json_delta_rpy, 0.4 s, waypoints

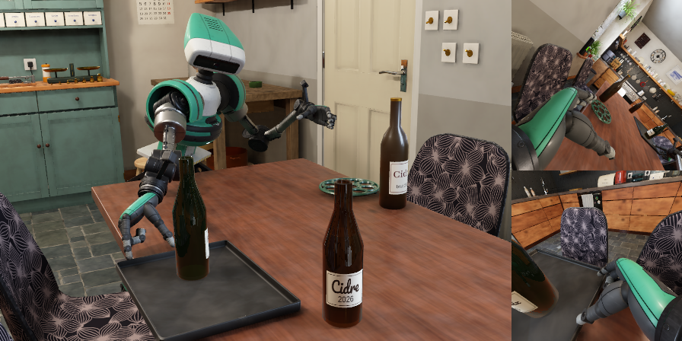R 428 -914 786, 56 -39 -73, -55 -83 3, 62, tips 20 -9 124, 13 93 127, 6 43 74, -10 40 66, -21 39 59. L 541 50 921, -3 -99 -13, -100 4 -3, 96, tips 15 12 123, 21 -106 124, 4 -106 125, -13 -107 122, -28 -104 102. Camera 1049 -1852 1238, -35 90 -25, 93 36 -3

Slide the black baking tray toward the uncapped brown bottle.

{"right": {"position": {"x": 69.3, "y": 77.0, "z": 53.2}, "rotation": {"roll": 6.6, "pitch": 6.6, "yaw": -22.6}, "grip": 0.73, "thumb": {"thumb_x": -5.3, "thumb_y": -3.5, "thumb_z": -1.3}, "index": {"index_x": 2.3, "index_y": 12.4, "index_z": -2.2}, "middle": {"middle_x": 0.0, "middle_y": 0.0, "middle_z": 0.1}, "ring": {"ring_x": 0.0, "ring_y": 0.0, "ring_z": 0.1}, "little": {"little_x": 0.2, "little_y": 0.0, "little_z": -0.8}}, "left": {"position": {"x": 0.3, "y": 0.3, "z": -0.3}}}
